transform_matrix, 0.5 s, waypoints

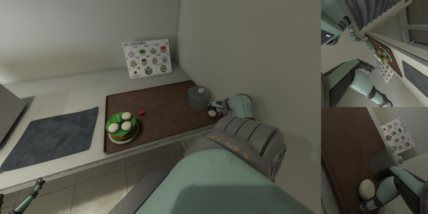R 139 -615 1024, -3 -18 -98, 98 -18 0, 66, tips 13 0 105, 18 78 105, 3 78 105. L 367 223 1141, 90 -38 -21, 39 92 0, 81, tips 13 10 103, 18 -89 104, 3 -90 105. Base. Head -44 47. Camera 50 -55 1550, 49 -47 -73, -69 -72 0
right matrix: 0.175 0.984 -0.030 0.139 0.968 -0.178 -0.180 -0.615 -0.182 0.002 -0.983 1.024; gripper: 0.066; thumb: 0.013 0.000 0.105; index: 0.018 0.078 0.105; middle: 0.003 0.078 0.105
left matrix: -0.193 0.392 0.899 0.367 0.082 0.920 -0.383 0.223 -0.978 -0.001 -0.210 1.141; gripper: 0.081; thumb: 0.013 0.010 0.103; index: 0.018 -0.089 0.104; middle: 0.003 -0.090 0.105
base: 0.000 0.000 0.000
head: -0.763 0.816

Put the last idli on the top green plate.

right matrix: 0.176 0.984 -0.032 0.138 0.967 -0.179 -0.182 -0.614 -0.184 0.001 -0.983 1.012; gripper: 0.055; thumb: 0.013 0.004 0.105; index: 0.018 0.074 0.106; middle: 0.003 0.074 0.105
left matrix: -0.195 0.392 0.899 0.367 0.081 0.920 -0.384 0.223 -0.978 -0.002 -0.211 1.141; middle: 0.003 -0.089 0.105
